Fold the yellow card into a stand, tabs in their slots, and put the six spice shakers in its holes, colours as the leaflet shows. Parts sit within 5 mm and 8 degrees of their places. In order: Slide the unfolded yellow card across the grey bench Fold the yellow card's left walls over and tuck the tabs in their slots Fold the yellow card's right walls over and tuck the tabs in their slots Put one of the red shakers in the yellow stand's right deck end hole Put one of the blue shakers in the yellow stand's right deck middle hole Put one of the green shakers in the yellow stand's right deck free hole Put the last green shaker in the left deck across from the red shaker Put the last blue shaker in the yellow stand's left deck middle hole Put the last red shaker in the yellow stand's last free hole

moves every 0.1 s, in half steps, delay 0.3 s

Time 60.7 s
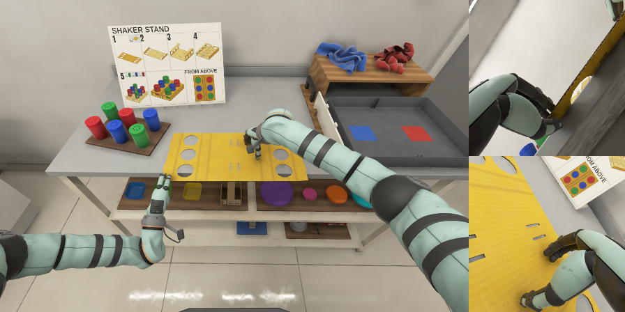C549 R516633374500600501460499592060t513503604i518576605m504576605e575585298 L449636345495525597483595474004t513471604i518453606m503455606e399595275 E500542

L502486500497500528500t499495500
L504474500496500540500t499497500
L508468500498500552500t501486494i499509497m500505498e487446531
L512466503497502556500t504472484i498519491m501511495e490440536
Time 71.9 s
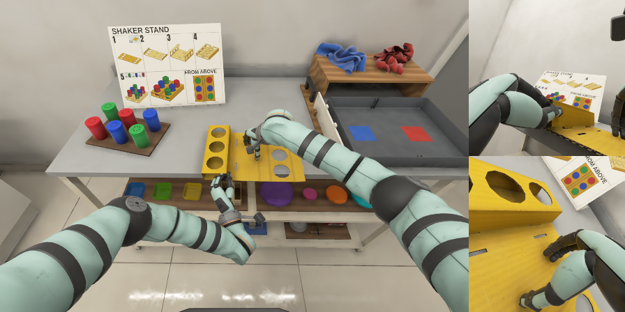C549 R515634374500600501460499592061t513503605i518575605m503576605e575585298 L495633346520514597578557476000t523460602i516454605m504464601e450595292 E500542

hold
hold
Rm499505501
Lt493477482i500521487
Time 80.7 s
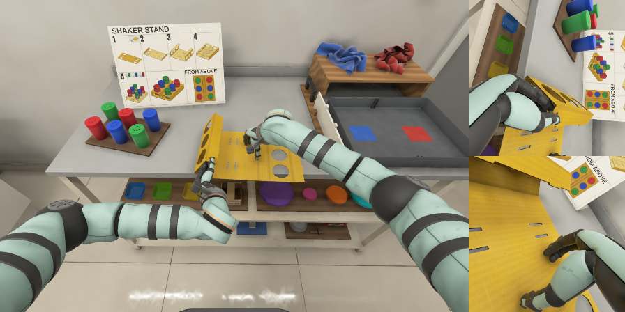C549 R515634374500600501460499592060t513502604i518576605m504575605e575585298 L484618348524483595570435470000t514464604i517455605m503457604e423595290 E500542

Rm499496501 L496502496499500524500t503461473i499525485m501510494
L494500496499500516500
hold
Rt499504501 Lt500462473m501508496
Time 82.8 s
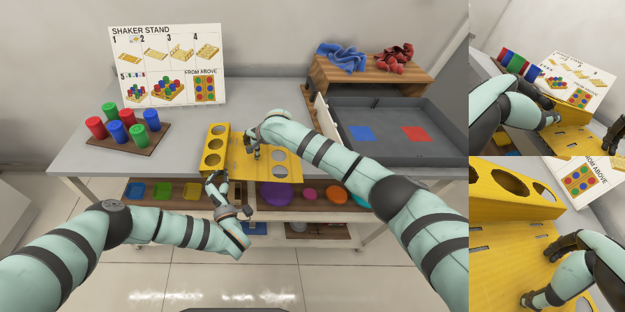C549 R515634374500600501460499592060t513503604i518576605m503575605e574585298 L493631348531507595590529468000t516464604i517455605m502459603e441597292 E500542

Ri500499500 L500498502
hold
Lt495462472
L500500500
L502504500
Rm501502501 L502506502
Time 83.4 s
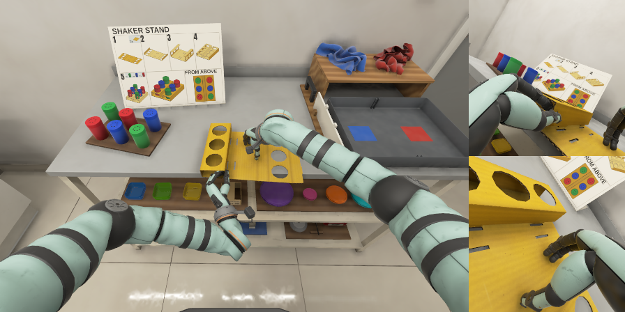C549 R515634374500600501460499592059t513503604i518575605m503575605e575585298 L493631348531508595589533468000t516464604i517455605m502459603e442596292 E500542

L502506502
L502508502
L500508502
hold
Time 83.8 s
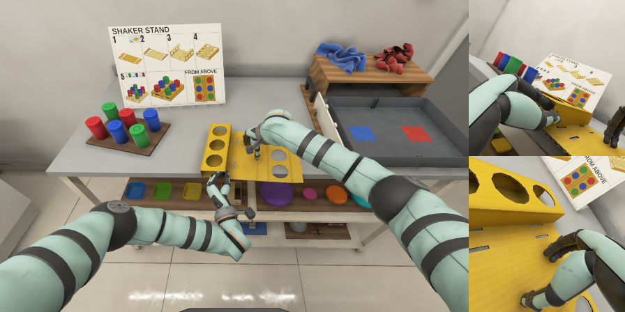C549 R515634374500600501460499592059t513504604i518575605m503575605e574585298 L493632348531508595589533468000t515464604i517455605m502459604e443597292 E500542

L500506502
hold
Rt497502501
hold
Rt497501500 L500508502
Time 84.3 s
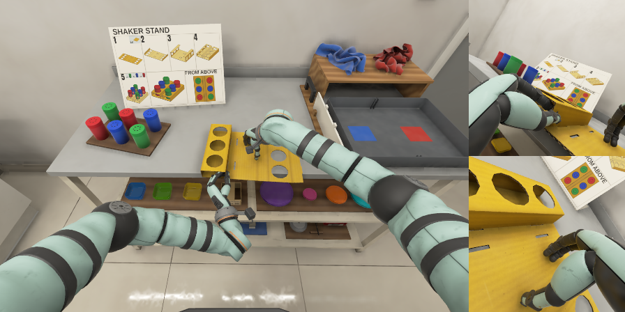C549 R515634374500600501460499592059t513504605i518575605m503576605e574585299 L494633348532508595589533468000t515464604i517455605m502459603e443597292 E500542

hold
L498510502
Rt498500500
Lt505462473m502510494
hold
Rt497499500 Lt504463475i499524486
L502504502498500490500t498480491i499512495m500506497
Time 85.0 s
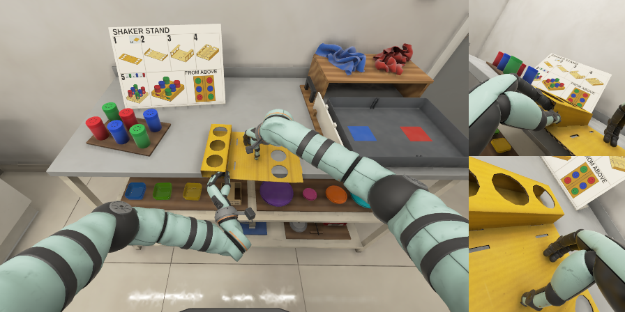C549 R515634375500600500460500592059t513504605i518575605m503576605e574585299 L493633348532507595589533468000t516464604i517455605m503459603e443597292 E500542

L502504500497502470500t497500500i500499500m498501499
Rm501501502 L502504502498502464500t498501500i500499500m498500500
L502504502497502472500t499502500i500498500m498500500
L502504502497500480500i500498500m499499500
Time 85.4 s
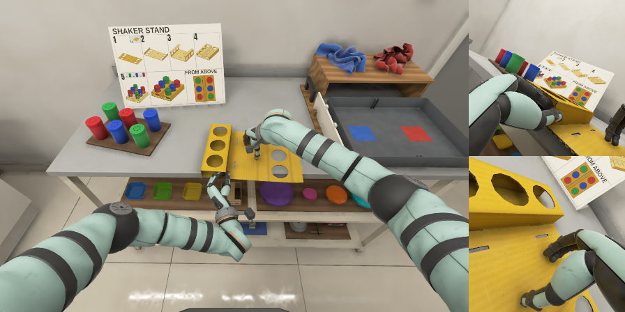C549 R515634374500600500461500592059t513504605i518575605m503575605e574585299 L494633348532506594591524467000t518465605i517454605m505457604e443598291 E500542

Rt498499499m501502501 L502502502499500486500t499502499i500496500m499498499
L500500502498500490500t497506499i500494500m499494500
L500498500498500494500i500496500m500492501
L498500490498500494500t497504500i500499500m500492502
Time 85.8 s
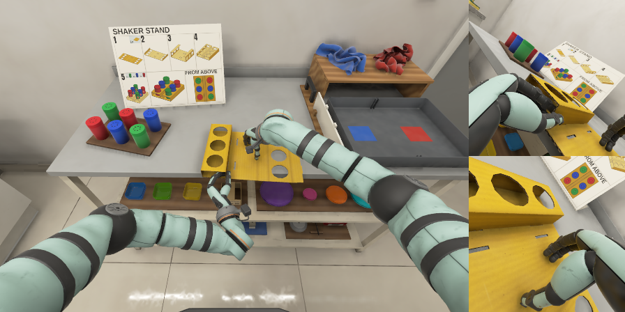C549 R515634374500600501461499592059t513503605i518575605m503575605e574585299 L494633348533501594594509467002t517468605i517452605m503455604e442598291 E500542

L495500476500500494500m500492502
R504514496i500501500 L492496458501502484500m500495501
R504510496m500503502 L491490442500504464500t499500500
R504500496498500500500t497500501 L486482451499506442500m500501500e455512482
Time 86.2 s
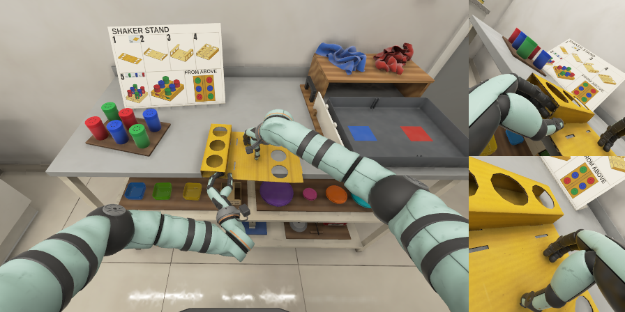C549 R515634374500600501460499592060t513503604i518575605m504575605e574585298 L493632345533501594594505467013t514473604i517448605m503447605e440599289 E500542

R504490494500502500500 L481476473499508424500m500503500e448494496
R504478492502504500500t501500501 L481474487504510414500m500504500e446486498
R509466486506506502500m499499499 L480472489506510410500e446486496
R515466475514508503500m500498499 L481472487506508410500e448486494
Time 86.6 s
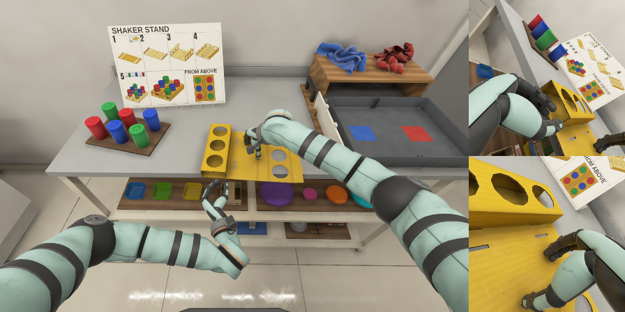C549 R516633373500600501461499592062t511503604i518576605m504578607e576585297 L490629335536490593586466463013t513473604i517449605m503446605e429601286 E500542

R522474465518510503500t501500500m500498499 L483474487508508412500e452488490
R528484463520510503500m500499499 L484476491508506412500e459490486
R530494461522512503500 L488478495506504412500e467496484
R530498463524512503500 L492482500504502412500e473500485
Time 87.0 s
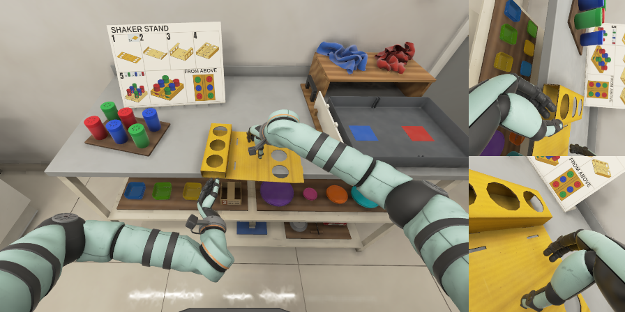C549 R519626368499599511467490594061t512503605i518576605m504576606e584586293 L485622333526466590543420457012t513473604i517449605m503448605e418599284 E500542

R530498465524512503500 L494482506504500410500e479504483
R528498465524510503500 L494484508502498410500e481506481
R526498465524510501500 L496484508500500412500e483508481
R526498463524512499500 L496482508500500412500e485510477
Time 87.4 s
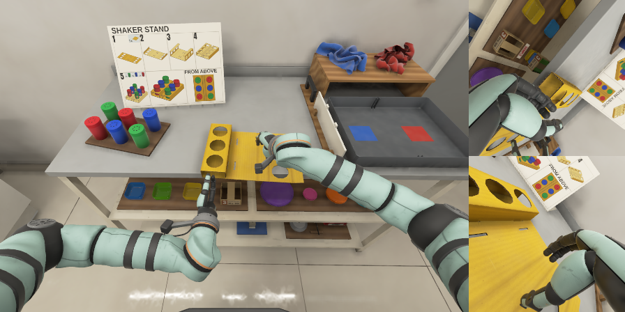C549 R525625361499596528475472593061t512503605i518576605m503576605e592593284 L482618334499456590482412456012t513473604i517449605m503448605e411599280 E500542

R526498463524512499500 L496482510500498412500e487512475
R528498465524510499500 L496482510500498412500e489514473
R528500465524510499500 L496482508498498412500e491518472
R528500465524510499500 L494482508498498412500e493520470
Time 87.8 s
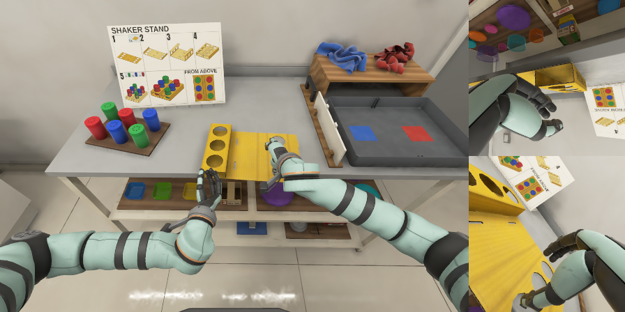C549 R530625354502589545483456588061t512503605i518576605m503576605e597600274 L481615336471469591431441458012t513473604i517449605m503448605e408602276 E500542

R528500465524510497500 L492482508498498410500e496522466
R526500465524510497500 L492482510498496410500e502526466
R524502465524510495500 L493482514496494412500e514528467
R524506467526510495500 L497486522492488414500e529532471
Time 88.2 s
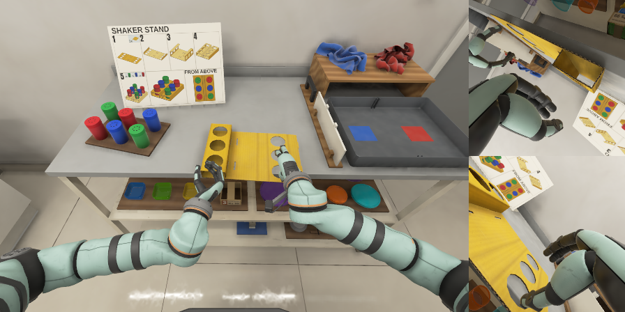C549 R536624347507580560488441580061t512503605i518576605m503576605e601606264 L479613339458499591409496458012t513473604i517449605m503448605e406606269 E500542

R523510471528508495500 L501488528484482415500e547536480
R521516471530504495500 L502492538472480421500e560534493
R519516473530500495500 L504496548461480426500e568524509
R517520475528498493500 L506498554451484430500e567510525
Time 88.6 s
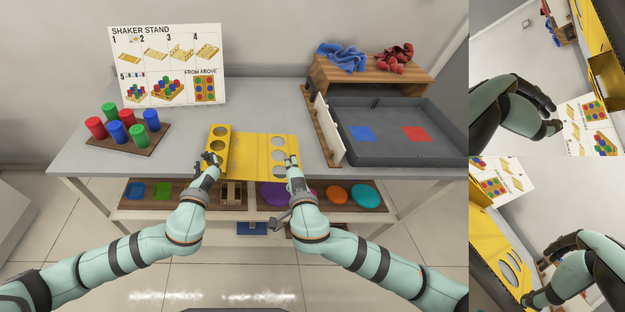C549 R542625341514566573491427568061t512503605i518576605m503576605e602609255 L479611344461536585429547447012t513473604i517449605m503448605e413613263 E500542

R517526479528498493500 L506500554445490431500e558496539
R515528483528496495500 L505504560437498441500e545476560
R511528482528494495500 L509510570430508453500e534452586
R509524486526494495500 L513516571433518471500e528434595
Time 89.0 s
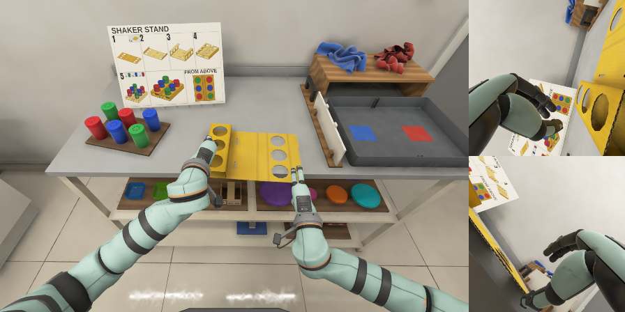C549 R545629336516548586486414550061t512503605i518576605m503576605e604610248 L480613355484580558465550421012t513473604i517449605m503448605e426616267 E500542

R506518490520496497500 L513524565444524493500
R506512490514496499500 L508522550460524506500
R504508490510498498500 L502514534474518509500
R502502494506498498500 L499504518486510507500
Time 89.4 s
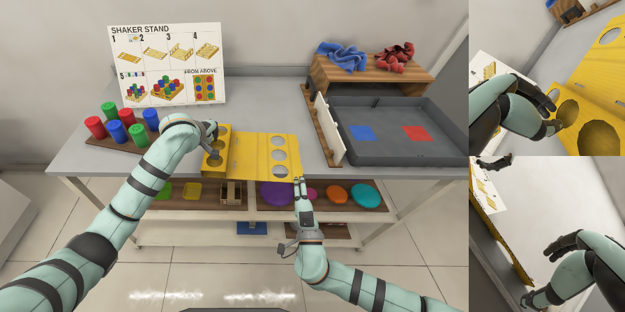C549 R547634333514530594481407533061t512503605i518576605m503576605e603612246 L484618368505599513464514408012t513473604i517449605m503448605e434603285 E500542

hold
hold
L498498498
hold
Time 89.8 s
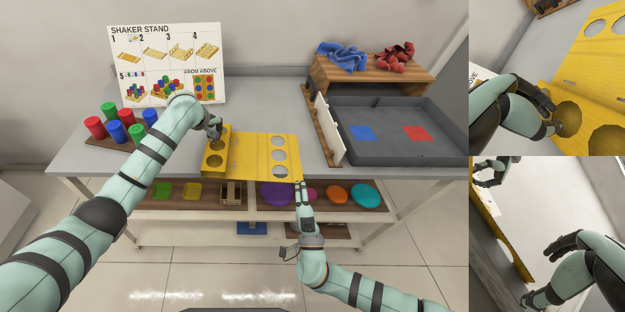C549 R548635332513525596480406528061t512503605i518576605m503576605e602612246 L485620373500600499455499410012t513473604i517449605m503448605e437595292 E500542

hold
hold
R498498498 L498498496
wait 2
R498496500t500498500m500499500 Lt500501500i500498500m500498500
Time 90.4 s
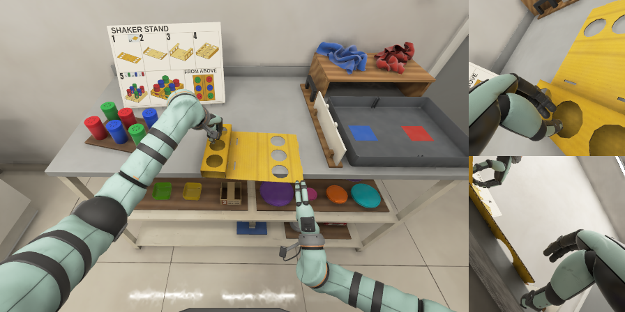C549 R548635332513526596480406528061t512503605i518576605m503576605e602612246 L485621373500600499455499410012t513473604i517449605m503448605e437595292 E500542

R500496508t500504500i500494500m500494500 L498498498t500507500i500493500m500493500
R499496514500500502500t500510500i500489500m500488500 L498502498t500513500i500487500m500488500
R501496520i500488500m500488500 L498504498t500517500i500484500m500484500
R503498524500500502500t500509500i500488500m500488500 L498504496t500518500i500482500m500482500
R503498524t500509500m500495500 L498508496t500513500
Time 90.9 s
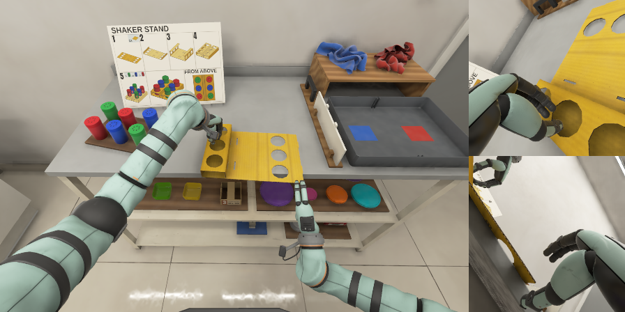C549 R548635333513526596480406528056t512504605i518573605m504572605e602612247 L485621373500600499456500410019t513476604i517445605m503444605e437595292 E500542

R501496524500500502500t500510500i500494500m500495500 L498514496
R499496520t501503499i500496499 L498516494
R499496516500500502500t502516496i500486497m500491498 L498514494
R499498512t500502500i500499500m500499500 L498514496
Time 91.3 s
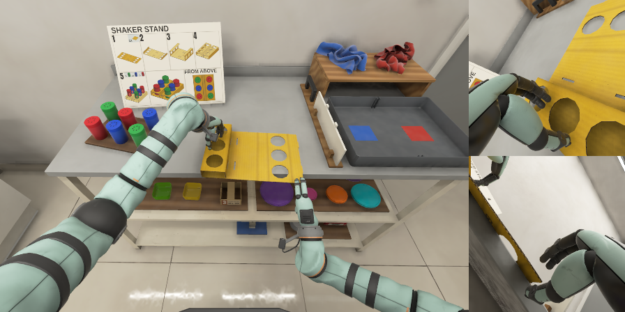C549 R549636339512526596482406528032t512516605i518560605m504560605e600612250 L485623373500600499455499410057t513495604i517426605m503426605e437596291 E500542

R500498510t501514497i500493499m500497499 L500518498
Rt499496501i500506501m500503501
R500498504500500500500 Lm501500501
Rm500502501 Lm502500501
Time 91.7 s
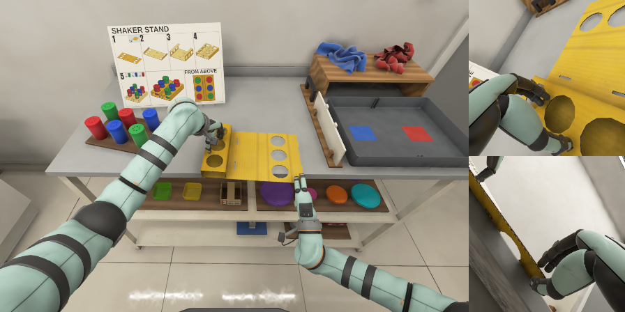C549 R549636343512526596483405527016t513525604i518552604m504555605e599612253 L485625373500600500456500410060t512497604i517424605m503424605e437597291 E500542

Li501500500
Rt500502500i500498500m500497500
R500498502t500505500i500496500m500495500 Lt501499501
R500498504m500495500 Lm502500502
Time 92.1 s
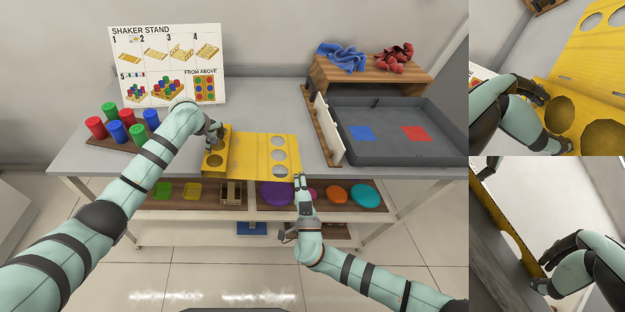C549 R549636344512526596483405527021t513523604i518556605m503557605e599612253 L485625373500600500456500410060t512498604i517425605m503425604e437597292 E500542

R500498504i500496500m500495500 Li500499501
Rt500503500i500496500m500495500
Rt500503500i500496500m500495499
Rt500503500i500496500m500494499 Lm501500501
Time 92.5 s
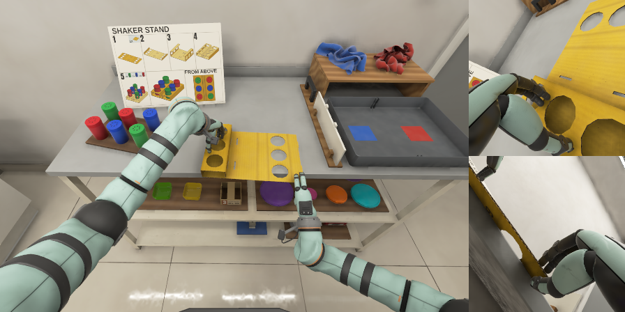C549 R549636344512526596483405527013t513527604i518553605m504552605e599612253 L485625374500600500456500410060t513498605i518425605m503425605e437596292 E500542

Rt500503500i500496500m500495500 Lt500492500i499504500m500502500
Rt500503500i500496500m500496500 Lt501485500i499509500m500505500
Rt500504500i500495500m500497500 Lt501479499i499513500m500507500
R498496500500500498500t500501500i500495500 Lt501480499i500512500m501506500
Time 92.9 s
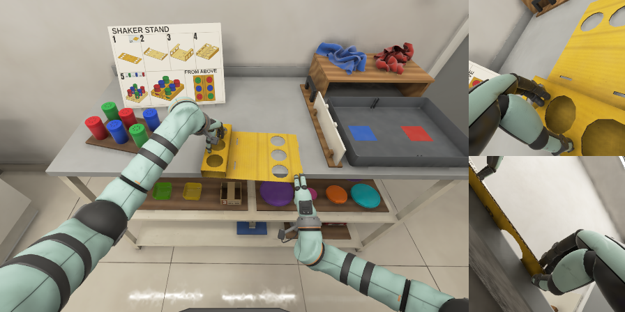C549 R549636344512526596483405527005t513530604i518548605m504546605e599612254 L485625374500600500456500410061t513498605i518424606m503425605e437597292 E500542

R498490502501500486500t501514495i499491496m500495498 Lt502484499i500509500m501504500
R496484502499500474500t504529485i498482490m501491495 Lt501491500i500505500m500499500
R492474502498500460500t506539474i498476484m501488492e529470519 Lt501495500i500503500m500497500
R490466500498500448500e535462526 Lt501498500i501501500m500496500
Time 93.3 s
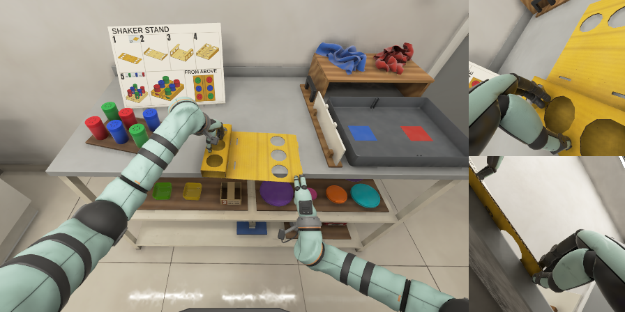C549 R549635344513525596481406527001t513531605i518545606m503543605e600612254 L485625373500600500456500410051t512493605i517427606m503430605e437597292 E500542

R488466499499500444500t505538474i498477485m500487492e533462524 Lt501499500i501500500
R486468499499500444500e529462523 Lt501500500i501499500
R482468499497500444500i498476485e523462525 Lt501501500i501498500m500498500
R478468499497500444500e519464527
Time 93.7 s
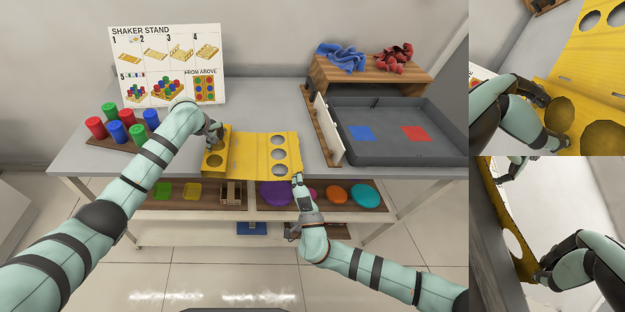C549 R548630344521522595452418529000t514533604i517543604m504541604e606605258 L485625373500600500455500410052t512493605i517428606m504428605e437597292 E500542

R476470501497500444500e515466531 Lt501502500
R474470501497500444500e508466534
R472472503499500444500m501490493 Li501497500
R470474503499500444500
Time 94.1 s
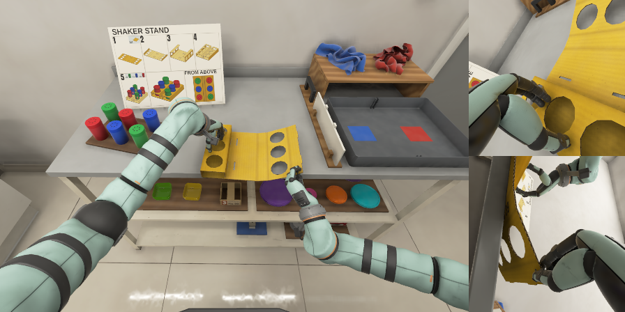C549 R545623345529514595422446532000t515533604i517543604m504540604e611597264 L485625374500600500456500410053t511493604i517428605m504426605e437597292 E500542

R468476503497500444500 Lm500499501
R468478503497500444500e486470545 Lt501503501
R466480502497500442500t502538474m501491495e480470547
R464482502497502442500e472476545 Lt501503500
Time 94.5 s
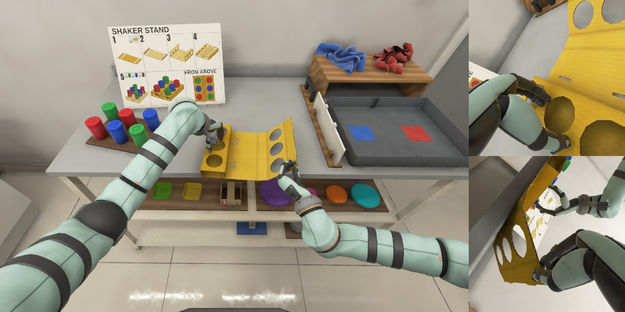C549 R539617345533504595407484533000t516533604i517543604m504539603e611591272 L485625374500600500456500410053t511493604i517428605m504426605e437597292 E500542

R464482502499502444500e466480544
R464484502499500444500
R466488502499500444500t499538474m501494496
R470492503499502444500
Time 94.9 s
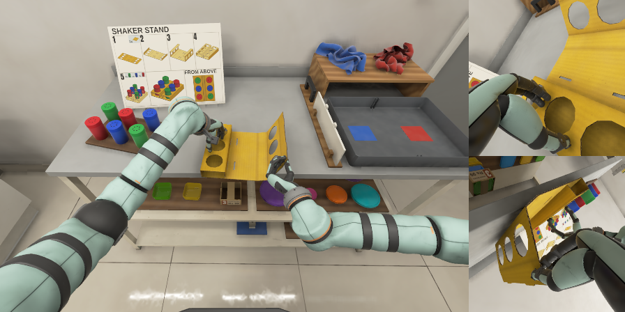C549 R532613345532493595409526532000t517533604i517543604m503538603e606585281 L485625373500600500455500410055t511493604i518426605m504427605e437597292 E500542

R474496503497502444500
R478500501497502444500e458488532
R482504501499502444500t497536475i498474484m501497498
R484506501499502444500
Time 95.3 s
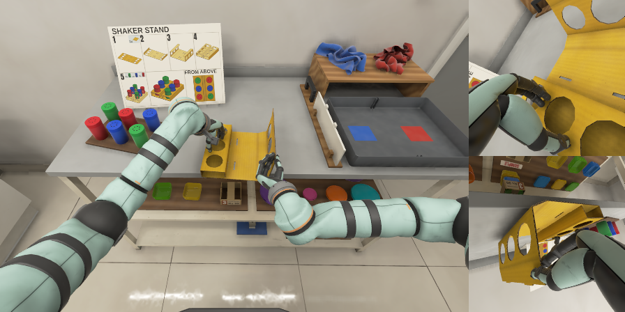C549 R526610346526483595428562531000t518534604i517544605m503536602e598583289 L485625373500600500455500410055t511493604i518426605m504426605e437597291 E500542

R484506501499502444500
R486508501499502444500t495536475i498473483m500499500
R488510499499502444500t494536475i498473482m500501501e457502516
R488510499499502444500t493535476i498473483m500496497
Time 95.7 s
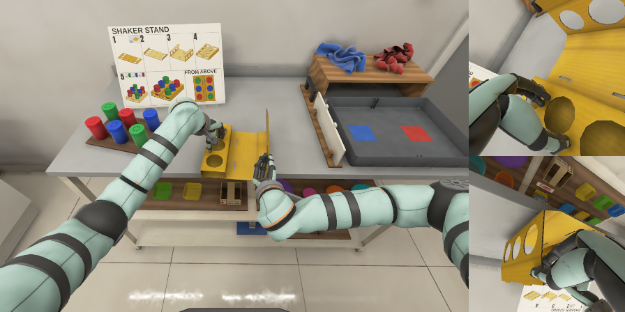C549 R522611346517476596460587529000t520535603i517544605m504534601e589581295 L485625373500600500455500410055t512493604i518425605m504426605e437597292 E500542

R486510499499502444500
R488508499499502444500
R490508500499502444500
R492510500501502444500t491535475m500499499
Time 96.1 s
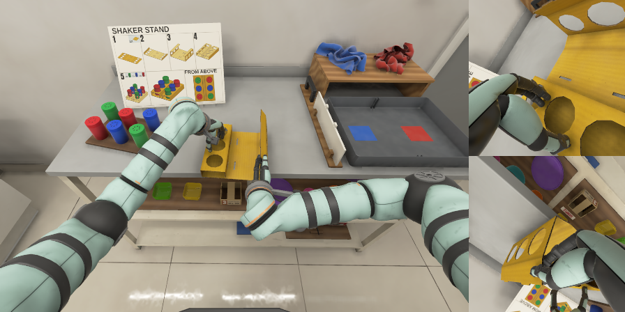C549 R519613346506474596500597526000t520536603i517545605m504533600e581582298 L485625373500600500455500411055t512493604i518425605m504426605e437597291 E500542

R494512500501502444500
R494512502501502444500e464508500
R494512502501502444500t490534475m500500501
R494512502501502444500
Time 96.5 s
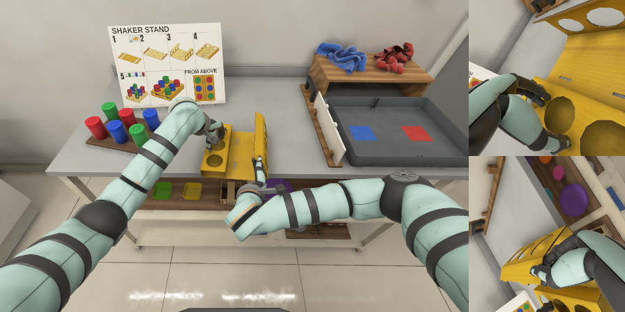C549 R516615346495477597541588523000t521536603i517545605m504531599e573584299 L485625373500600500455500411055t512493604i518425605m504426605e437597291 E500542

R490510502501500444500
R484510501501500442500
R476510501501500442500t489533476m500498498
R472512499499498444500
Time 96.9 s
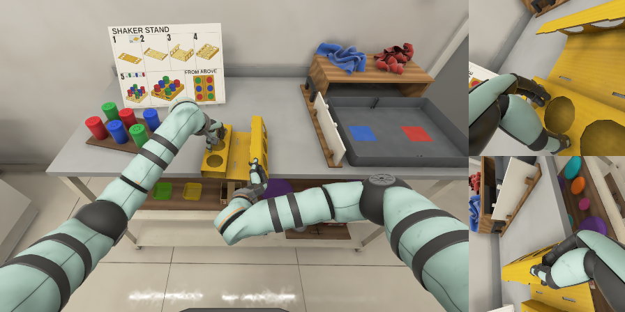C549 R514618347488483598574564520000t522537603i517544605m504532600e566587299 L485625373500600500455500411055t512493604i518425605m504426605e438597291 E500542

R472514499499498444500
R472516499499498442500
R472522499499498442500e448498492
R474524499499498444500
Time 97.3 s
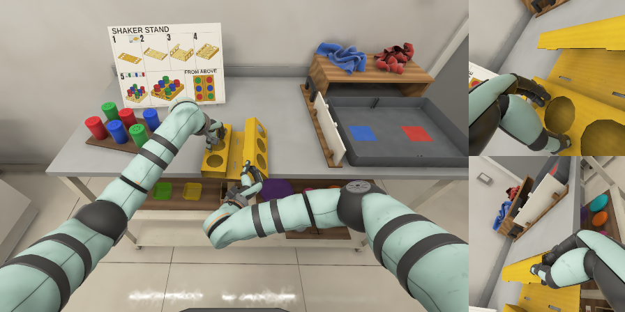C549 R508622347483493598594528519000t522537602i517545605m504533600e556590297 L485625373500600500455500411055t512493604i518425605m504426605e437597291 E500542

R480522499500498450500
R486520499500496458500
R490514498497496468500
R494508498499498478500
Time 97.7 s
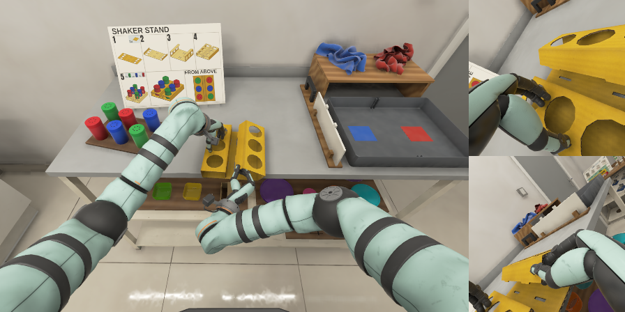C549 R503627348482503598598488518000t522538602i517545605m504532600e545591294 L485625373500600500455500410055t512493604i518425605m504426605e437597291 E500542

R496504498501498488500t489532478
hold
hold
hold
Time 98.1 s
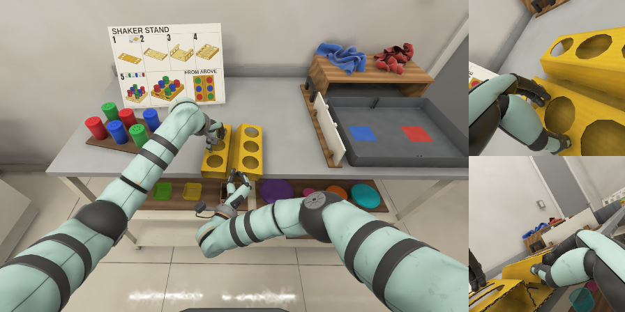C549 R501631348483508598593467518000t522538602i516545605m504532599e541591293 L485625373500600500455500410055t512494604i518425605m504427605e437597291 E500542

Rt494518491i500485493m500499500
R500496498t500500499i500499500m500499500
R500494498500498502500t500499500i500501500m500501500
R502496498500500504500t499498500i501502500m500503500
R502498498500500506500t498498500i500503500m500504500
